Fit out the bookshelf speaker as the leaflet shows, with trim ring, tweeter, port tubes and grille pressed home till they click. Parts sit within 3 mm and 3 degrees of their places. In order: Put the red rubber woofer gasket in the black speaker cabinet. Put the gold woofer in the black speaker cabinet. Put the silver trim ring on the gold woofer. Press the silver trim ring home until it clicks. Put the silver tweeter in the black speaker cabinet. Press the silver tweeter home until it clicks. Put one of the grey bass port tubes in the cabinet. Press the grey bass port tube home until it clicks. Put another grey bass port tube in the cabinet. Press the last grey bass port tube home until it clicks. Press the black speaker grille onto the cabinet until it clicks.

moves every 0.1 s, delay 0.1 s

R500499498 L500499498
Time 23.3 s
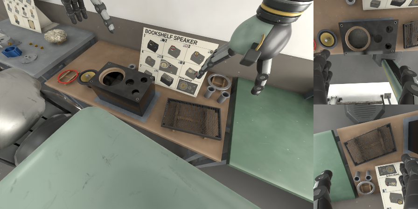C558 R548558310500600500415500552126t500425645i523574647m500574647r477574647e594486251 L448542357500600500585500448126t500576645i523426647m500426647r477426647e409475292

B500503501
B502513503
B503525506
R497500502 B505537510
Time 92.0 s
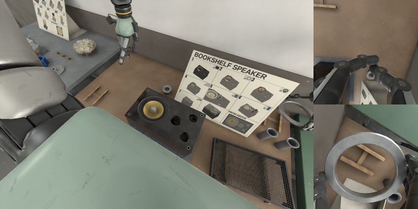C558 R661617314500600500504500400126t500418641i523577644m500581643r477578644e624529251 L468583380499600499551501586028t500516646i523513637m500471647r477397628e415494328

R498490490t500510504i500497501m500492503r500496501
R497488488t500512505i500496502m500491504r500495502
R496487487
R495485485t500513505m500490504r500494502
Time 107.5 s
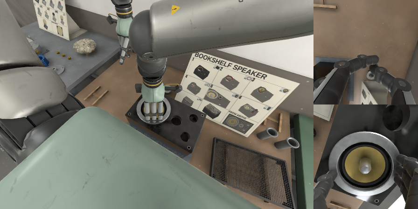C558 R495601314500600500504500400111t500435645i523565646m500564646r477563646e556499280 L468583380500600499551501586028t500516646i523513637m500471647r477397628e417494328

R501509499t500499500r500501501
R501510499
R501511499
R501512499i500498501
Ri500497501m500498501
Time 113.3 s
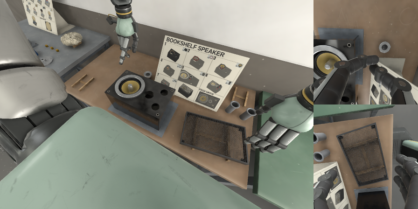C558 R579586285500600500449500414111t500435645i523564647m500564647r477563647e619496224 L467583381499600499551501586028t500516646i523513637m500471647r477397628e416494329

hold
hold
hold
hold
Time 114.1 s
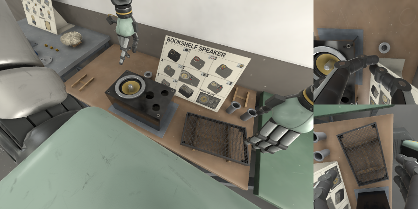C558 R579585284501600500449500414111t500435645i523564647m500564647r477563647e619496223 L468583380500600499551501586028t500516646i523513637m500471647r477397628e416494328

Lt500531505i500453516m500479503r500516511
Lt500547502i500432513m500464501r500523515
Lt500548498i500432503m500465498r500523514
Lt500537494i500454496r500516509
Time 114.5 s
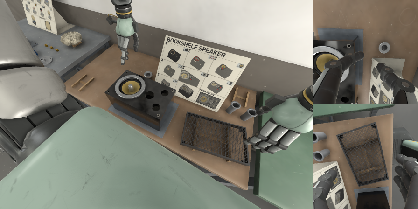C558 R579585284501600500449500414111t500435645i523564647m500564647r477563647e619496223 L468583380500600499551501586084t500546651i523464654m500445650r477413640e416494328

Li500475494m500488497r500509504
Lt500511496i500488496m500495499
Lm500498499
L500500499t500500499i500499499m500502500r500503500
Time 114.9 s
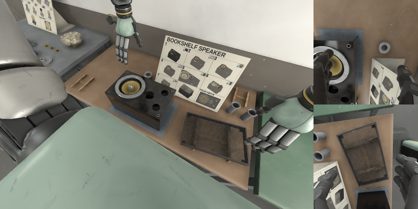C558 R579585284501600500449500414111t500435645i523564647m500564647r477563647e619496223 L468583380500600499551501586126t500573646i523430648m500427647r477426646e416494328

L502501501t500495499i500505499m500506499r500506500
L504504505t500491499i500508499m500509499r500509500
L507509510t500490499i500510499m500510499r500510500
L510513514500499500500t500490500i500510500m500510500r500511500
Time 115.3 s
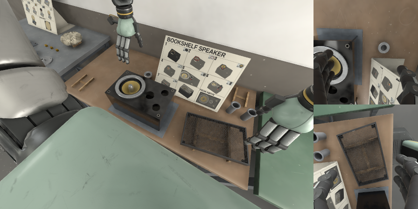C558 R579585284501600500449500414111t500435645i523564647m500564647r477563647e619496223 L469584382500600499551501586119t500570645i523433647m500433647r477432647e417494329

L513515516t500492500i500511500m500511500r500511500
L514516518t500494500i500511500m500511500r500511500
L513516519501499500500t500494500i500511500m500512500r500511500e518514517
L511517518t500494499i500510500m500505500r500511500e515519519
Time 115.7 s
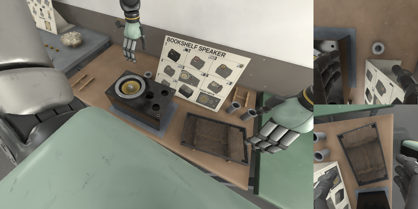C558 R579586284501600500449500414111t500435645i523564647m500564647r477563647e619496223 L474591389499600499550501586097t500560645i523445647m500445646r477445647e425497335

L509521516t500493499i500505500m500506500r500505500
L509523513501499499500t500492499i500504500m500504500r500504500
L509526508t500493500i500500499m500501500r500500499
L508527504t500496501i500505500m500504500r500505500
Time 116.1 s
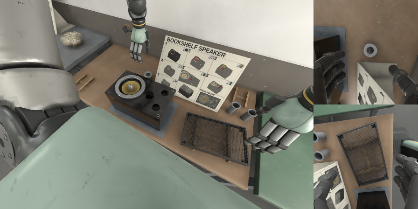C558 R579585284501600500449500414111t500435645i523564647m500564647r477563647e619496222 L478600397499600499549501587082t500553645i523454647m500453646r477454647e432504342

L506527501501499500500t500501500i500501500m500501500r500501500
L505526500t500499500m500502500
L504524500t500498500i500501500m500501500r500501500
L504519501t500487500i500506500m500507500r500506500
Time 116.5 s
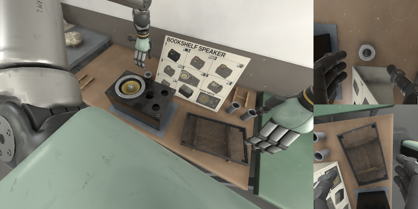C558 R579585284501600500449500414111t500435645i523564647m500564647r477563647e619496222 L481613398499600500548501588078t500550645i523456647m500455646r477456647e435509346

L502512500t500497500i500499500m500501500r500499500
L501507499500499499500t500498500i500499500m500499500
L500502499i500497500r500497500
L500500499500500500500
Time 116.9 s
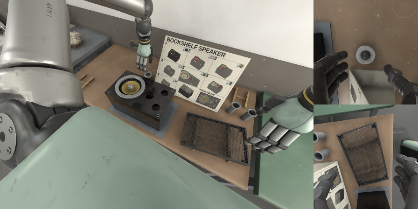C558 R579586284501600500449500414111t500435645i523564647m500564647r477563647e619496222 L482619399500600500547500588069t500545645i523457647m500458646r477457647e436513348

hold
hold
hold
hold
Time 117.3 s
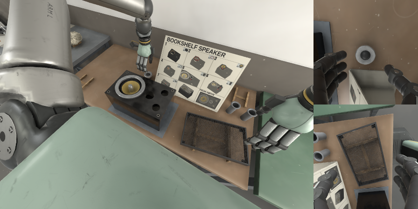C558 R579585284501600500449500414111t500435645i523564647m500564647r477563647e619496222 L483620399500600500547500588072t500545645i523456647m500456646r477456647e437513348

L499499499
hold
L499499500
hold
hold
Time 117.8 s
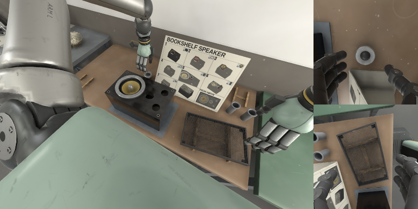C558 R579585284501600500449500414111t500435645i523564647m500564647r477563647e619496222 L482620399500600500547500588072t500545645i523456647m500456646r477456647e436513348

L500499498
L501501498
L501503498
L501504499
L501504498
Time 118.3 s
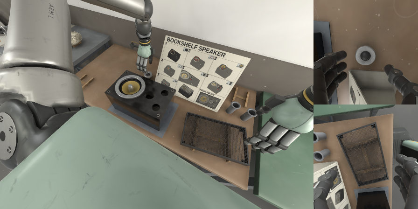C558 R579585284501600500449500414111t500435645i523564647m500564647r477563647e619496222 L483621399500600500547501588072t500545645i523456647m500456646r477456647e437514348

L501504498
L500504498
L500504498
L500504498
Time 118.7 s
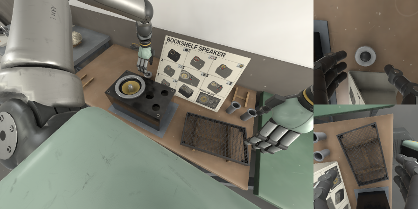C558 R579585284501600500449500414111t500435645i523564647m500564647r477563647e619496222 L483623399500600500547500588072t500545645i523456647m500456646r477456647e437514348

L500504498
L500505498
L500505498
L501505498
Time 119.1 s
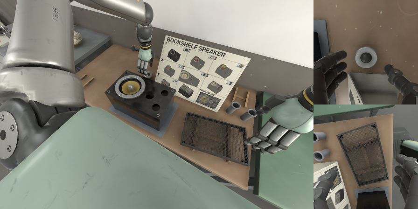C558 R579585284501600500449500414111t500435645i523564647m500564647r477563647e619496222 L483626398500600500547501588072t500545645i523456647m500456646r477456647e437516349

L501504499
L500504499
L500505499
L500505498
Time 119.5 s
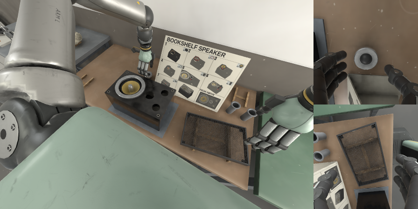C558 R579585284501600500449500414111t500435645i523564647m500564647r477563647e619496222 L483628398500600500547500588072t500545645i523456647m500456646r477456647e438517350

L500504499
L500504499e501507503
L500504499
L500505498
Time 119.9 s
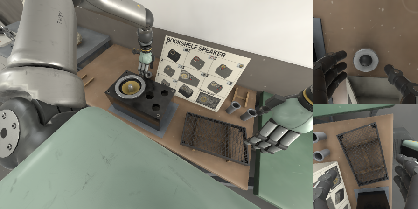C558 R579586284501600500449500414111t500435645i523564647m500564647r477563647e619496222 L483631398500600500547500588072t500545645i523456647m500456646r477456647e438519351

L501505499
L500504499
L500504499
L500505499
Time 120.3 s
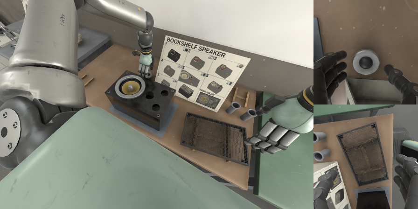C558 R579586284501600500449500414111t500435645i523564647m500564647r477563647e619496222 L484633398500600500547500588072t500545645i523456647m500456646r477456647e438520351

L500505499
L500505499
L500505499
L499504499
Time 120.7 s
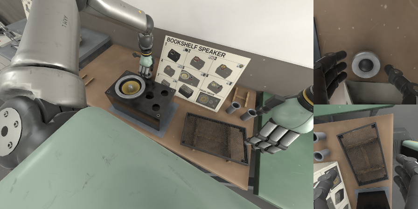C558 R579586284501600500449500414111t500435645i523564647m500564647r477563647e619496222 L484636398500600500547500588072t500545645i523456647m500456646r477456647e439522351

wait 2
L500499499
hold
Lt500497500i500503500m500503500r500503500
Lt500494500i500507500m500507500r500507500
Lt500490500i500510500m500510500r500510500
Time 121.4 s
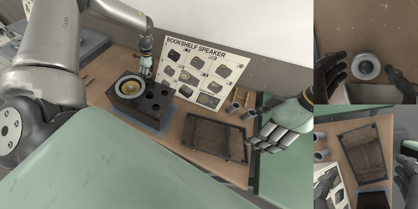C558 R579586284501600500449500414111t500435645i523564647m500564647r477563647e619496222 L484637398500600500547500588072t500545645i523456647m500456646r477456647e439522352

L499498499t500489500i500511500m500511500r500511500
Lt500496499i500502500m500502500r500502500
Lt500500499i500501500m500501500r500501500
L500499498t500501500i500502500r500502500
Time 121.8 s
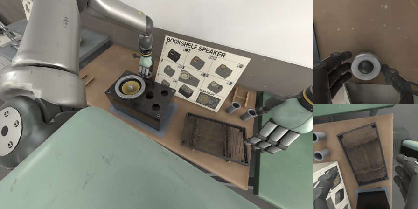C558 R579586284501600500449500414111t500435645i523564647m500564647r477563647e619496222 L483636398500600500547500588056t500537645i523466647m500464647r477466647e439522352

Lt500495500m500503500
Lt500487498i500506499m500506499r500506499
Lt500481496i500509498m500509499r500509498
Lt500482496m500510499
Lt500484496i500508499m500515498r500507499
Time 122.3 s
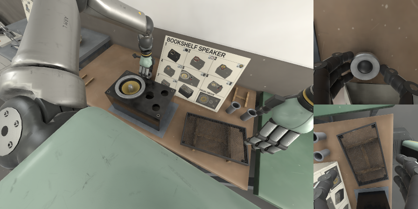C558 R579586284501600500449500414111t500435645i523564647m500564647r477563647e619496222 L483636398500600500547500588053t500534645i523470646m500463647r477471646e439522352

Lt500486497r500505500
Lt500488498i500506500m500514498r500504500
Lt500489498i500505499m500510499r500503500
Lt500490498i500504499m500509499r500502500
Lt500491498i500503499m500508499r500501500
Lt500492499
L499499499t500493499m500510499r500501500
hold
Li500503500
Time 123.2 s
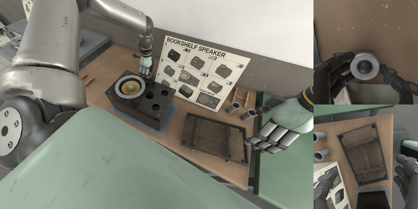C558 R579586284501600500449500414111t500435645i523564647m500564647r477563647e619496222 L483636398500600500547500588053t500534645i523471646m500464647r477472646e439522352

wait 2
L500497499t500491498m500511498
L500495499t500486497i500506499m500513498r500504499
L501491499t500484497m500514498r500505499
L501486499t500484496i500507498
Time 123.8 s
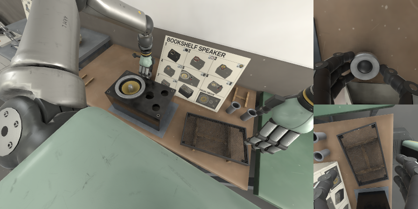C558 R579586284501600500449500414111t500435645i523564647m500564647r477563647e619496222 L483635398500600500547500588053t500534645i523471647m500464647r477472646e439522351

L501481499m500515497
L501478498
L500474498
L499470497
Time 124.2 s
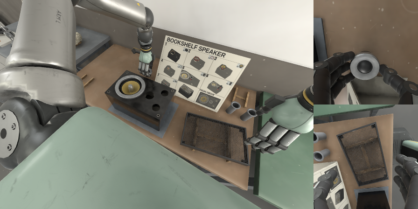C558 R579586284501600500449500414111t500435645i523564647m500564647r477563647e619496222 L484626398500600500547500588052t500534645i523471646m500464647r477473646e437516349

L498467496
L496466494
L494466492e491487491
L493466491
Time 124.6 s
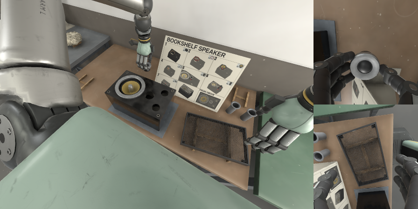C558 R579586284501600500449500414111t500435645i523564647m500564647r477563647e619496222 L482614396500600500547500588052t500534645i523471646m500464647r477473646e435510346

L493467491
L494466491
L495467489
L495468488
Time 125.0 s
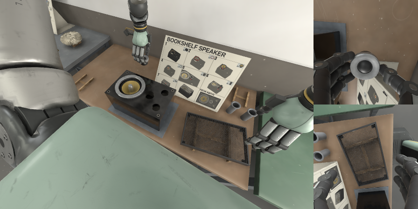C558 R579585284501600500449500414111t500435645i523564647m500564647r477563647e619496222 L479597392500600500547500588052t500534645i523471646m500464647r477473646e428502340

L498473482
L501481477
L503489471
L505495468
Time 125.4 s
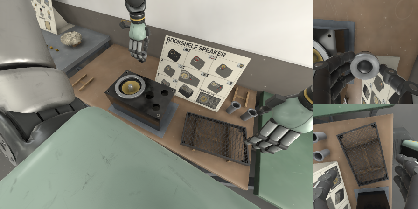C558 R579585284501600500449500414111t500435645i523564647m500564647r477563647e619496222 L479589383500600500547500588052t500534645i523471646m500464647r477473646e424497335

L507497465
L508498464e491501497
L508499463
L507500464
